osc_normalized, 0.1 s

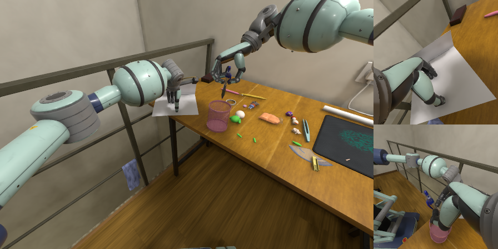R 571 -144 924, -50 12 -86, 25 97 -1, 1, tips 18 34 107, 19 56 108, 6 43 67, -10 42 60. L 742 22 755, 1 1 -100, -99 -13 -1, 60, tips 15 -9 124, 21 -84 125, 4 -85 125, -12 -85 122. Camera 132 -4 1124, 78 -3 -63, -4 -100 0

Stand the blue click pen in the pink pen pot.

[0.003, 0.002, -0.021, 0.000, 0.000, 0.000, 1.00, 0.000, 0.000, 0.000, 0.000, 0.000, 0.000, 0.000, 0.000, 0.000, 0.000, 0.000, 0.000, 0.000, 0.000, 0.000, 0.000, 0.000, 0.000, -0.26, 0.000, 0.000, 0.000, 0.000, 0.000, 0.000, 0.000, 0.000, 0.000, 0.000, 0.000, 0.000]
